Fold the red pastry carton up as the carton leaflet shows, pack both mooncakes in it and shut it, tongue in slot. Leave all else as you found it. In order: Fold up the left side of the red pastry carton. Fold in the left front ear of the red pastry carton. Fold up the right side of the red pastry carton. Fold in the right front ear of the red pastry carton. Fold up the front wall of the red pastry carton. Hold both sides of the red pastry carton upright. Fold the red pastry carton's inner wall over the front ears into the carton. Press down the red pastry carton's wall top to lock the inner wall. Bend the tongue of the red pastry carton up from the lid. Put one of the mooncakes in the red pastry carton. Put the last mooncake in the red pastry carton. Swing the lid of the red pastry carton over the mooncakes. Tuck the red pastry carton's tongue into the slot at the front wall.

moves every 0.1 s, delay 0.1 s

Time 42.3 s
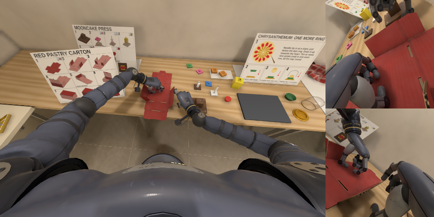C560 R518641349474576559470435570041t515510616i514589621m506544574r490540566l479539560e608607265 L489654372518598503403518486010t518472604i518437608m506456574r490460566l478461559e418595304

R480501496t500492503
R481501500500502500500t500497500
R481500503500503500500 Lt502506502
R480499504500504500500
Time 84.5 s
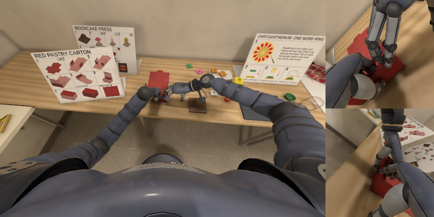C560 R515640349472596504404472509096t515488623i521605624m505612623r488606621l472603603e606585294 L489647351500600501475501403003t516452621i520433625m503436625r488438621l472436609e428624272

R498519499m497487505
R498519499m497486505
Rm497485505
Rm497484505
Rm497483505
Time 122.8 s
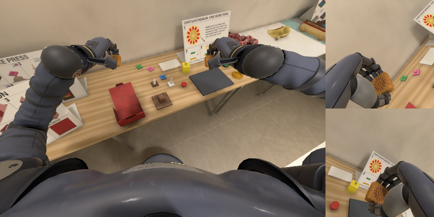C560 R549574352495588547491453588040t515516624i520571625m504571625r488571622l472568609e630551274 L448574351505588546491547412040t516482624i521426625m505426626r488427622l473429609e386590283

Lt500486498r500502499 B500500578
L500500500 B500500576
B500500573
B500500567
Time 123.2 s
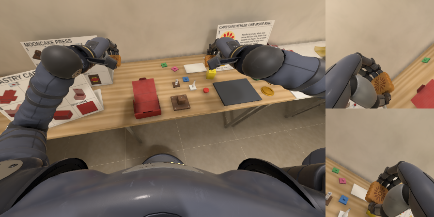C560 R549574352495588547491453588040t515516624i520571625m504571625r488571622l472568609e629551278 L448574351505588547491547412040t516482624i521427625m505427626r488427621l473429609e384590279

B500500560
B500500551
B500500541
L502500500 B500500531
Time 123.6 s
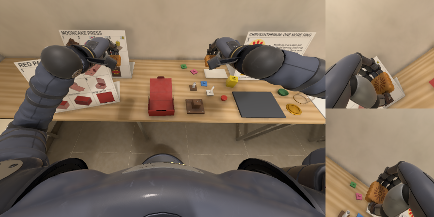C560 R549574352495588547491453588040t515516624i520571625m504571625r488571622l472568609e629551278 L448574351505588547491547412040t516482624i521427625m505427626r488427621l473429609e384590280

B500500520
R502500499 Lt499486498r500501500 B500500509
L501499500
hold
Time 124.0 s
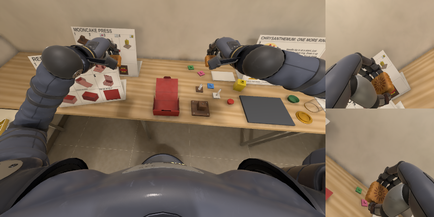C560 R549574352495588547491453588040t515516624i520571625m504571625r488571622l472568609e629551277 L448574351505588547491547412040t515482624i521427625m505427626r488427621l473429609e384590280

hold
hold
hold
R481514497497501500500
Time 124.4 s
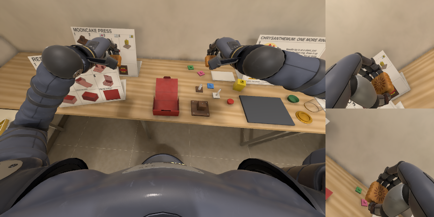C560 R549574352495588547491453588040t515516624i520571625m504571625r488571622l472568609e629551277 L449574351505588547491547412040t515482624i521427625m505427626r488427621l473429609e384590280

R463529495493503500500
R455535495492503499500
R455534495492503499500e460514546
R456534494492503499500e457515542
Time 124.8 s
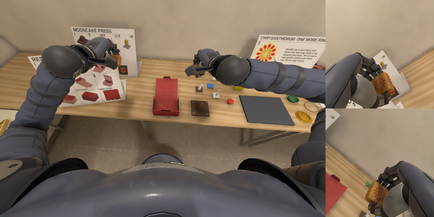C560 R532588349497593537494463593040t515516624i520571625m504571625r488571622l472568609e615557296 L449574351505588546491547412040t515482624i521427625m505427626r488427621l473429609e385591280

R458534493492503499500e455517537
R459535493492503500500e455520531
R459536495492503500500e456521525
R461539496492503500500e457522519
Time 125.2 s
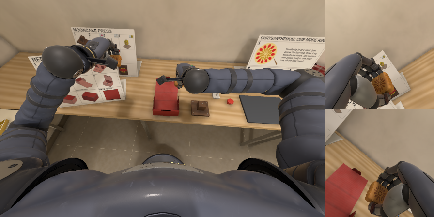C560 R514603346499597525498475597040t515516624i520571625m504571625r488571622l472568609e596565310 L448574351505588547491547412040t515482624i521427625m505427626r488427621l473429609e384590280

R463540496491503500500e460523514
R467543495491503500500r500497499e463524509
R469542496491503500500e466523505
R475535497493502500500e473519502 Lm499504499
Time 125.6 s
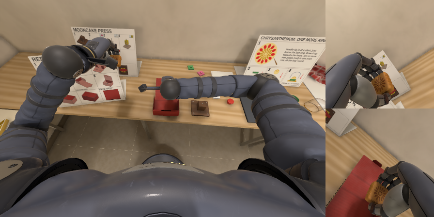C560 R499622344501599512503488599040t516516624i520571625m504571625r488570622l472568609e579576314 L448574351505588547491547412040t515482624i521427625m505427626r488427621l473429609e384591280

R482525498495501501500e481514500
R491513499497501501500
hold
hold
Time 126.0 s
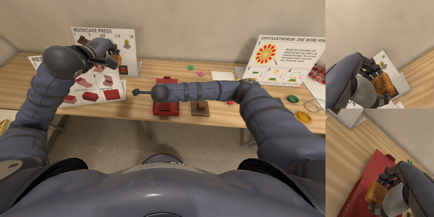C560 R494629343500600507504493600040t516516624i520571625m504571625r488570622l472568609e574580314 L449574351505588547491547412040t515482624i521427625m504427625r488427621l473429609e385591280

hold
R500500500
R500500500
R500510500
R500528500
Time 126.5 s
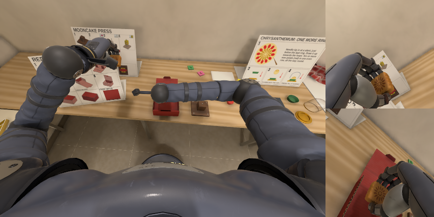C560 R494631343500600507504493600040t516516624i520571625m504571625r488570622l472568609e574580314 L448574351505588547491547412040t515482624i521427625m504427625r488427621l473429609e384591280

R500539499
R500538499e497515494
R500530499
R500520499
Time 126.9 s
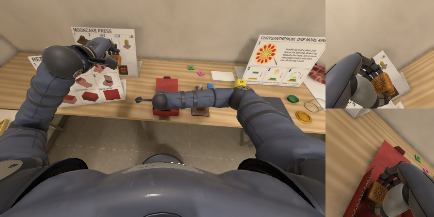C560 R494645343500600507504493600040t516516624i520571625m504571625r488570622l472568609e573586311 L448574351505588547491547412040t515482624i521427625m504427625r488427621l473429609e384590280

R500510500
R500503500
hold
hold
Rt499508499i500497500m500497499r500499500
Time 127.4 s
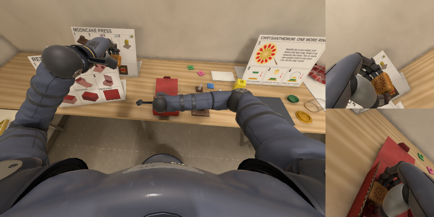C560 R494649343500600507504493600040t516516624i520571625m504571625r488570622l472568609e573588310 L448574351505588547491547412040t515482624i521427625m504427625r488427621l473429609e384590280

R501500500t499500500i500499500m500499500r500499500
Rt500499500i500501500m500502500r500502500l500502500
Rt500498500i500503500m500503500r500503500l500503500
Rt500497500i500504500m500504500r500505500l500505500
